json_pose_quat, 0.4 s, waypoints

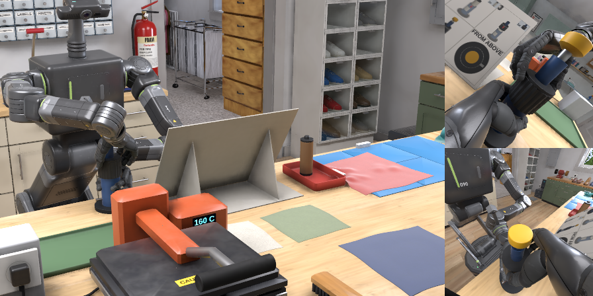R 499 -147 985, -48 -15 -86, -30 95 0, 62, tips 15 9 125, 21 86 126, 4 85 126, -13 80 121, -27 80 109. L 504 -166 905, 51 -81 -28, -85 -53 -1, 32, tips 15 -25 123, 21 -70 124, 4 -73 124, -12 -79 121, -27 -88 110. Base. Camera 1957 -902 1539, -74 59 -31, 62 78 0
{"right": {"position": [0.499, -0.147, 0.985], "rotation": [0.258, 0.149, -0.954, 0.041], "gripper": 0.062, "thumb": [0.015, 0.009, 0.125], "index": [0.021, 0.086, 0.126], "middle": [0.004, 0.085, 0.126], "ring": [-0.013, 0.080, 0.121], "little": [-0.027, 0.080, 0.109]}, "left": {"position": [0.504, -0.166, 0.905], "rotation": [0.286, 0.700, -0.390, 0.526], "gripper": 0.032, "thumb": [0.015, -0.025, 0.123], "index": [0.021, -0.070, 0.124], "middle": [0.004, -0.073, 0.124], "ring": [-0.012, -0.079, 0.121], "little": [-0.027, -0.088, 0.110]}, "base": [0.000, 0.000, 0.000]}

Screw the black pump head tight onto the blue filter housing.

{"right": {"position": [0.498, -0.152, 0.984], "rotation": [0.249, -0.290, -0.921, -0.075], "gripper": 0.044, "thumb": [0.017, 0.048, 0.115], "index": [0.020, 0.066, 0.123], "middle": [0.004, 0.075, 0.123], "ring": [-0.013, 0.082, 0.121], "little": [-0.028, 0.084, 0.109]}, "left": {"position": [0.503, -0.166, 0.901], "rotation": [0.287, 0.702, -0.389, 0.522], "gripper": 0.017, "thumb": [0.015, -0.053, 0.114], "index": [0.020, -0.055, 0.121], "middle": [0.004, -0.064, 0.121], "ring": [-0.012, -0.072, 0.120], "little": [-0.027, -0.089, 0.110]}}
